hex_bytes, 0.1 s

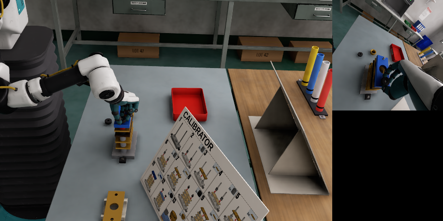R -127 718 948, 0 100 0, 43 0 90, 15, tips 15 30 123, 26 62 125, 2 58 124, -10 43 56, -22 42 51. Base. Camera 1683, 2 58 81, 100 -3 0

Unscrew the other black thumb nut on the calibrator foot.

7FA8018017F97F871AFFF800800800800800800800800800800800800800800800800800800
